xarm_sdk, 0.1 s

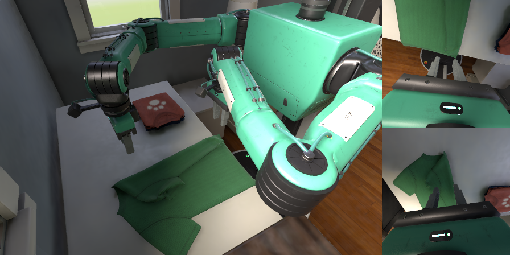R 655 -28 178, 0 1 -100, 0 -100 -1, 37. L 343 -13 152, -1 1 -100, 0 -100 -1, 33. Base. Camera 711 434 628, -37 -64 -67, -87 50 0
right.set_servo_cartesian([655.2, -28.0, 178.0, -179.3, 0.2, 0.2])
right.set_gripper_position(286)
left.set_servo_cartesian([342.8, -13.1, 152.4, -179.5, 0.4, 0.0])
left.set_gripper_position(259)
base.move(0.0, 0.0, 0.0)

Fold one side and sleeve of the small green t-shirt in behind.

right.set_servo_cartesian([643.1, -1.4, 168.0, -179.3, 0.2, 0.3])
right.set_gripper_position(309)
left.set_servo_cartesian([342.8, -12.9, 151.7, -179.5, 0.3, 0.1])
